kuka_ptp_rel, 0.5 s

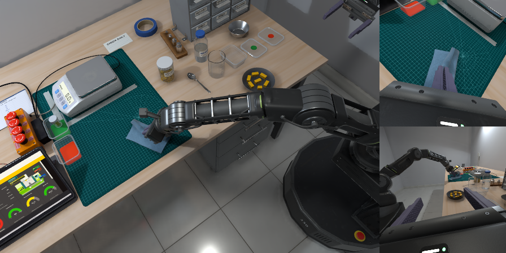R joints 44 28 36 107 48 76 47, 467 -66 916, -6 99 -10, 99 7 13, 110. L joints 36 39 -21 52 19 40 150, 579 746 803, 52 31 -79, 53 -85 1, 3. Torso joints 364. Camera 84 824 1622, 44 -23 -87, -57 -82 -7

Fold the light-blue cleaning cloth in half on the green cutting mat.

L: PTP_REL {A1 2.81, A2 1.80, A3 1.50, A4 -0.77, A5 1.77, A6 -1.13, A7 -3.01}
L: GRIP(0.0)
